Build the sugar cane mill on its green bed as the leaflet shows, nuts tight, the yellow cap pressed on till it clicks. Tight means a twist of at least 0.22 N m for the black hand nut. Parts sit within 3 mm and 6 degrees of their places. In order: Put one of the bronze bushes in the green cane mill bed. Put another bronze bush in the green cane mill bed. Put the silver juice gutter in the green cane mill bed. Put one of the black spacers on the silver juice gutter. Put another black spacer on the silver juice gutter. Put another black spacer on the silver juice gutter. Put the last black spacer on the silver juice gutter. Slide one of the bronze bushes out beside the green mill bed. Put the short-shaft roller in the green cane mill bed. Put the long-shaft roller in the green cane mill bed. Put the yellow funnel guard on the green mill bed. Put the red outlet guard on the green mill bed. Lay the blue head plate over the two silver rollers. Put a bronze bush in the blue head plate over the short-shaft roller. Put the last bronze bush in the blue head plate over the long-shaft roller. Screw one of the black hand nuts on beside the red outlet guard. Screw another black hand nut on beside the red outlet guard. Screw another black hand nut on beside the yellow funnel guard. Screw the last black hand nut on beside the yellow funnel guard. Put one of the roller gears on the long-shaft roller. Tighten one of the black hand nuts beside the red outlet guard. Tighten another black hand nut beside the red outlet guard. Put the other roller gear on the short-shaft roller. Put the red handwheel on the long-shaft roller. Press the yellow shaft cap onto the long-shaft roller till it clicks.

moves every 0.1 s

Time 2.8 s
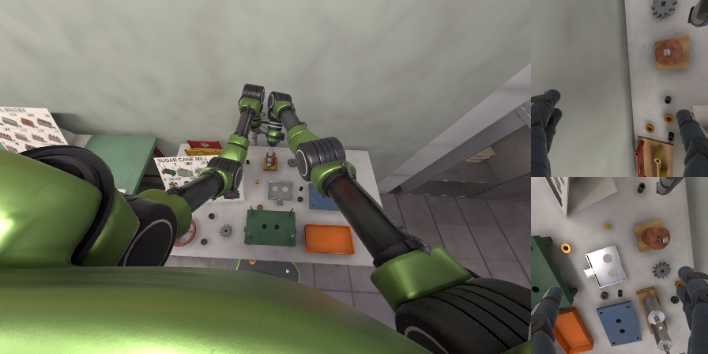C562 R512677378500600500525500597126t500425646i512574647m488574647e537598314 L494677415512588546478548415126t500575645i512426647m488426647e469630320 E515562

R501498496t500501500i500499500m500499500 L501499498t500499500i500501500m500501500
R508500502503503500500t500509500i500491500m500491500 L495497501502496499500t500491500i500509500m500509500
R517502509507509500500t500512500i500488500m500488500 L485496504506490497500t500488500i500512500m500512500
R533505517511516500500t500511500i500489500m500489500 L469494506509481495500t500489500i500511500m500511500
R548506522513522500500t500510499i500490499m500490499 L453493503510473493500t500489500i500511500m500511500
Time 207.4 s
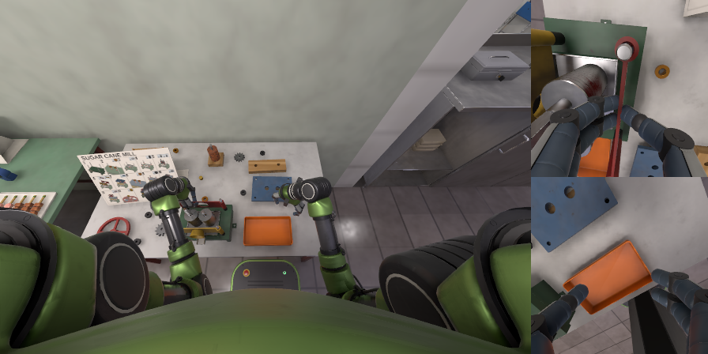C560 R526683320498600498589500454071t500455645i512544647m488544647e562655233 L422691328510599491498509600000t500508644i512494646m488493646e451656239 E500560

R503504497506486502500t500490500i500510500m500510500 Lt500493497i500507497m500508497
R506506496511477503500 L500498500t500501500i500499500m500499500
R507508495515472503500 Lt500502500i500498500m500498500
R508509494519470502500t500497500 Lt500503500i500497500m500497500
R507509494521469501500 L500495499t500503499i500497499m500497499
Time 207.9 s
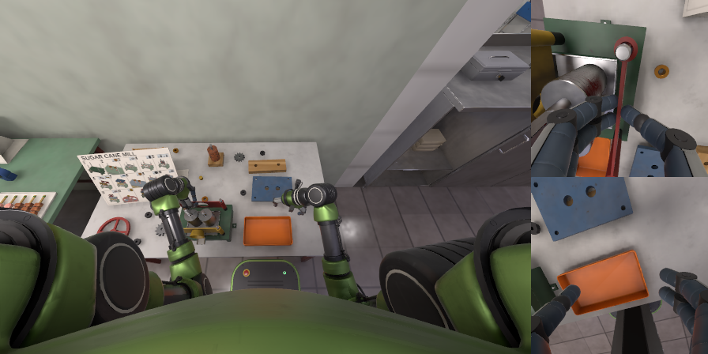C560 R528686319494599512598508482090t500446645i512553647m488553647e562654227 L422691328510599491498509600003t500510644i512490646m488490647e451656239 E500560

R506509495523470500500m500501500 L500484499t500502500
R506509496524471499500 L502471500
R506510496524471497500 L509464506500503501500t500501501i500498501m500497500
R506510497523470495500 L520466513500508501500t500502501i500498501
R506510498520469491500 L533483524501515501500
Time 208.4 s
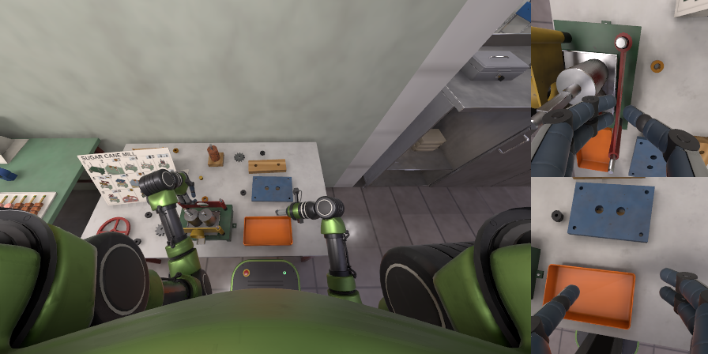C560 R530690318485591539597505526091t500445646i512554647m488554647e560651216 L424681330509599491501509600009t500513645i512487646m488487646e449656243 E500560

R506510499517468488500 L545501532502519501500
R506511500515468485500 L551519537502521501500t500501500
R505511500513468483500 L552528538503521502500
R505511501512468482500 L552534538503520501500
R504510502511469481500 L551536537504519501500
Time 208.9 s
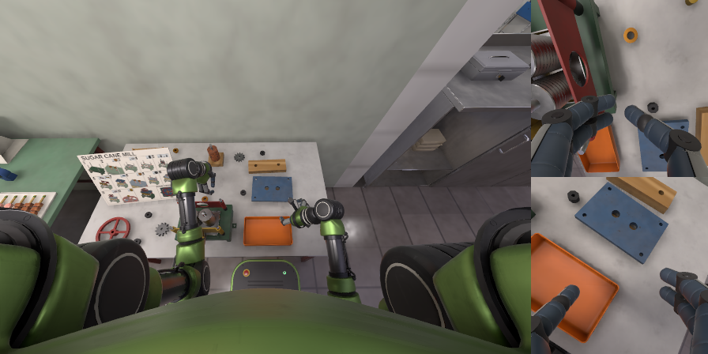C560 R532694318482584551574478563091t500445646i512554647m488554647e560651215 L443687344503600491528507596011t500515645i512487646m488486646e447656250 E500560

R504511503510469481500 L551537537504517500500
R504511503509469480500 L550538536504516500500
R504511503508469479500 L550538537504516500500
R503510504508469479500 L550538537504515500500
R503510505508469478500 L550537537504514500500
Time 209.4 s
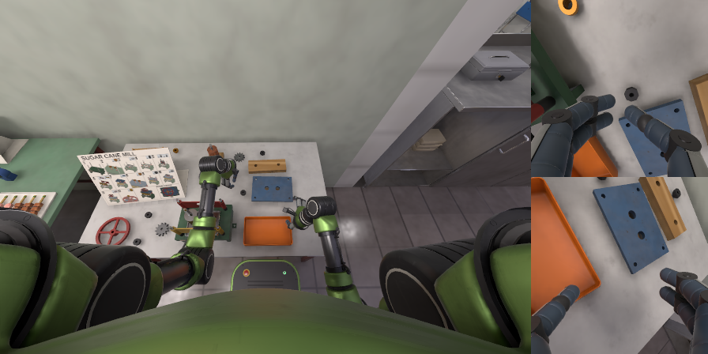C560 R533698320482582554536454581091t500445646i512554647m488554647e563652220 L461701358501600494548505588011t500515645i512487646m488486646e449654261 E500560

R502511506507470478500 L550537536504513500500
R503511506507470478500 L549537536504512500500
R502510507507470478500 L547537535504512500500
R502510508506469478500 L541531530503511500500
R502510509506469478500 L532524523503509500500
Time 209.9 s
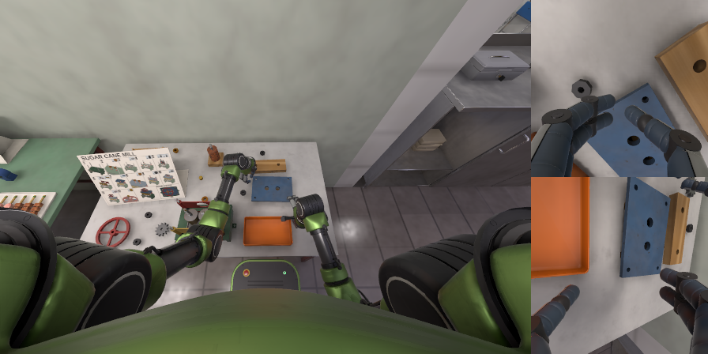C560 R535703323484582555479443579091t500445646i512554647m488554647e565653224 L482717374499600498564502577011t500515645i512487646m488486646e454650277 E500560

R502511509506469478500 L519514514
R501510510506469479500
R501510510506469478500
R501510511505469478500 L500500499
R501511512504469478500
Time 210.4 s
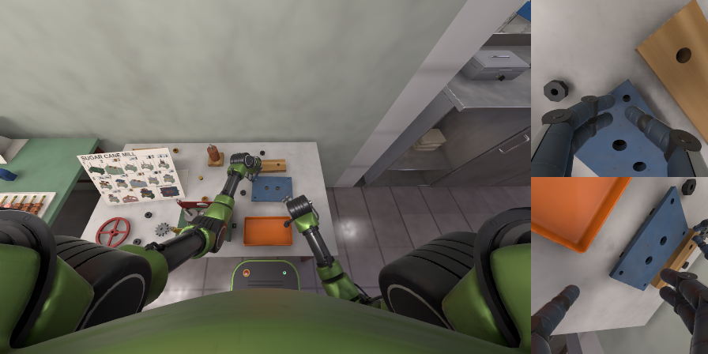C560 R535708327484582555432451554091t500445646i512554647m488554647e566654227 L487721378499600500568500574011t500515645i512487646m488486646e457648282 E500560

R501510513502469478500
R500510514500469479500
R500509515498469479500
R500509515495469480500
R500509516492469480500
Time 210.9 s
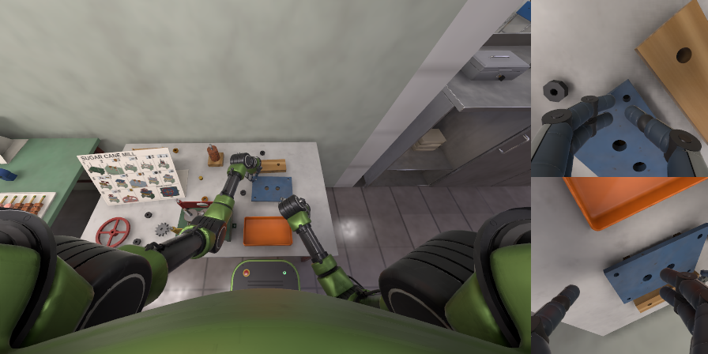C560 R535712333486586549406473521091t500445646i512554647m488554647e565655232 L487721378499600500568500574011t500515645i512487646m488486646e456648282 E500560

R500509516490469481500
R500509517488469482500
R500508517486469484500
R500508517484469486500
R500508518484468487500
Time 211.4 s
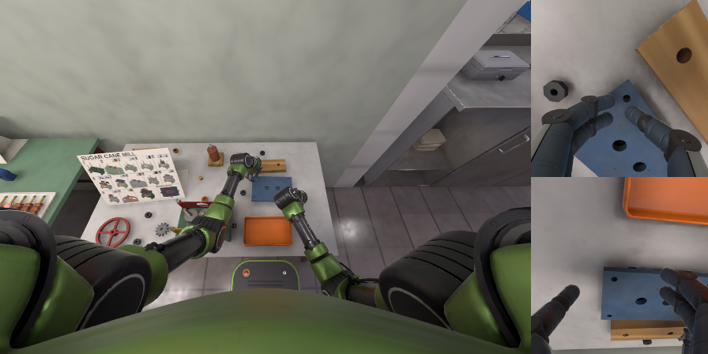C560 R536716340492596526403499476091t500445646i512554647m488554647e559656243 L487721378499600500567500574011t500515645i512487646m488486646e457648282 E500560

R500508519484468488500
R500509519485467490500
R500509519487467493500
R500507517490471495500
R500505513493477497500
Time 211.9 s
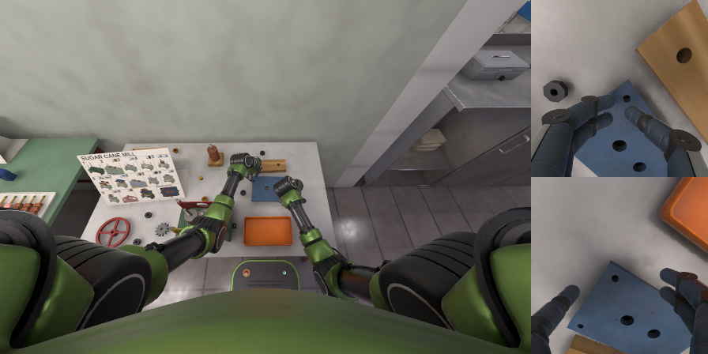C560 R536720347498600504424501435091t500445646i512554647m488554647e555655253 L487721378499600500567500574011t500515645i512487646m488486646e457648282 E500560

R500503508496486498500
hold
hold
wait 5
R499499499
hold
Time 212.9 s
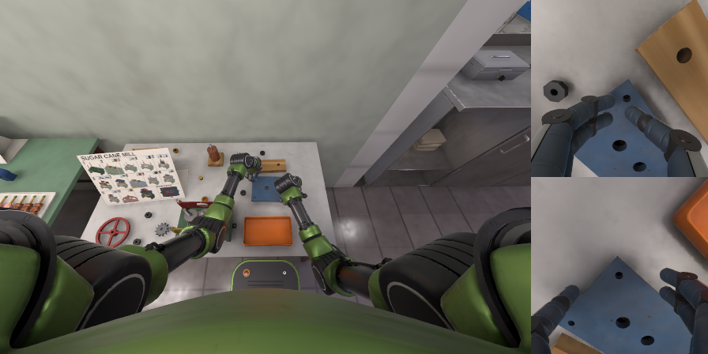C560 R536721349500600500432500427091t500445646i512554647m488554647e554655256 L487721378499600500567500574011t500515645i512487646m488486646e457648282 E500560

hold
R498509499 L500502499t500509500i500490500m500491500
R498518499 L500505499t500518500i500482500m500483500
R498525499 L500509500500501499500t500525500i500475500m500476500
R499525499 L500512500t500527500i500472500m500473500
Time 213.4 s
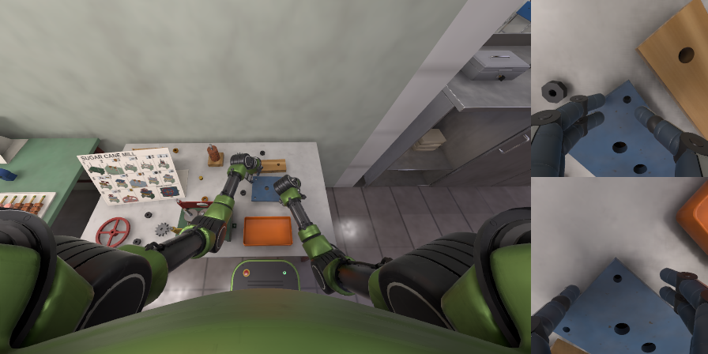C560 R535726349500600500432500427091t500445646i512554647m488554647e554655257 L487722378500600500568500574041t500530645i512472647m488472647e457648282 E500560

R499521499 L499518500t500525500i500474500m500474500
R499516499 L500523499
R499509499 L500522499500500500500
L500518499
L500511498
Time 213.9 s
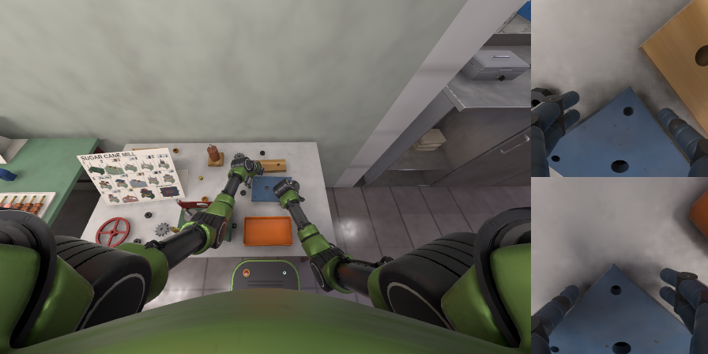C560 R535732349500600500432500427091t500445646i512554647m488554647e553655258 L487731378500600500568500573091t500555645i512447647m488447647e457646285 E500560

L500505499500500500500
hold
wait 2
Rt500504500i500496500m500496500 Lt500496500i500504500m500504500
Rt500505500i500495500m500495500 Lt500495500i500505500m500505500
Ri500495500 Lt500495500i500505500
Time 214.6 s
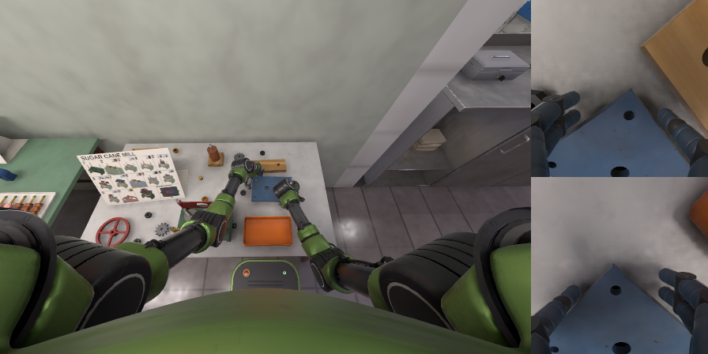C560 R535732349500600500432500427086t500448646i512551646m488551647e553655258 L487732378500600500568500573086t500552645i512449647m488449647e457646286 E500560

Rt500505500i500495500m500495500 Lt500495500i500505500m500505500
Rt500505500i500495500m500495500 Lt500495500i500505500m500505500
Rt500505500i500495500m500495500 Lt500495500i500505500m500505500
Rt500499500i500495500m500495500 Lt500495500i500505500m500505500
Ri500495500m500495500 Lt500499500i500505500m500505500
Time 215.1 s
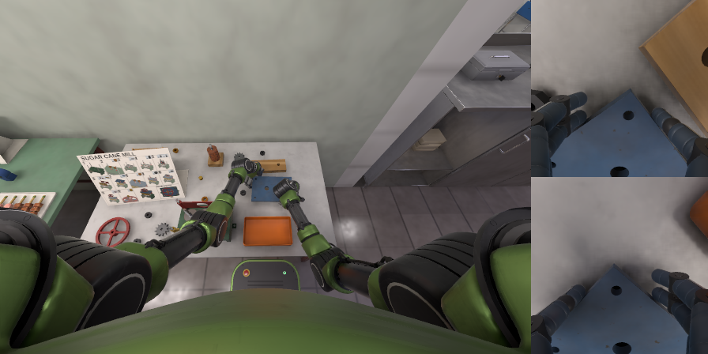C560 R535732349500600500432500427075t500451646i512543646m488544647e553655258 L487732378500600500568500573072t500546645i512457647m488456647e457646286 E500560

Ri500495500m500495500 Li500505500m500501500
Ri500495500m500501500 Lt500501500i500505500m500499500
Ri500495500m500501500 Li500505500m500499500
Ri500495500 Li500505500
Ri500495500 Li500505500
Ri500495500 Li500505500
Ri500495500 Li500505500
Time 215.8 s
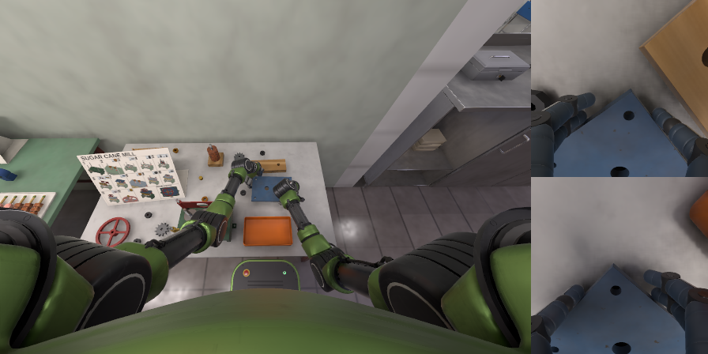C560 R535732349500600500432500427072t500450646i512535647m488544647e553655258 L487732378500600500568500573070t500547645i512465647m488455647e457646286 E500560

Ri500495500 Li500505500
Ri500495500 Li500505500
Ri500495500 Li500505500
Ri500495500 Li500505500
Ri500495500 Li500505500
Ri500495500 Li500505500
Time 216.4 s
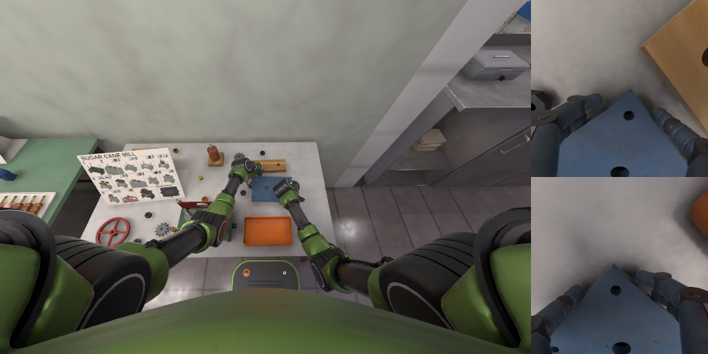C560 R535732349500600500432500427067t500450646i512526647m488544647e553655258 L487732378500600500568500573065t500547645i512474647m488455647e457646286 E500560

Ri500495500 Li500505500
Ri500495500 Li500505500
Ri500495500 Li500505500
Rt500503500i500498499m500498500 Li500505500
Rt500510500i500494498m500493500 Li500505500
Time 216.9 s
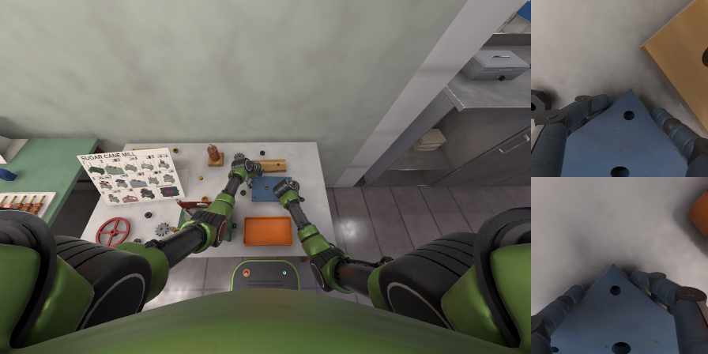C560 R535732349500600500432500427064t500451645i512522647m488543647e553655258 L487732378500600500568500573062t500547645i512481647m488455647e457646286 E500560

R499499501t500517499i500490496m500488499 L502499498i500505500
R498499501t500517499i500488496m500487499 Lt500495500i500503499m500503500
Rt500517498i500486496m500486498 Lt500488499i500507497m500508499
Rt500517498i500486496m500485498 L502499498t500482498i500512495m500513499
Lt500483498i500513495m500514499
